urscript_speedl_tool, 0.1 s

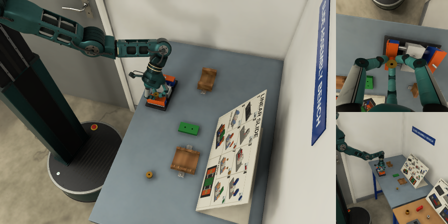R -120 1053 770, 0 100 0, 65 0 76, 20, tips 0 -19 151, 16 9 152, -16 9 152. Base. Camera 1128, -5 84 54, 100 6 0

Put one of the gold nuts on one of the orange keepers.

speedl(in_tool([0.000, 0.000, 0.000, 0.05, 0.01, -1.70]), a=5)
rq_move(243)
set_thumb([0.000, -0.041, 0.010])
set_index([0.051, 0.020, 0.020])
set_middle([-0.050, 0.020, 0.020])
set_base([0.000, 0.000, 0.00])
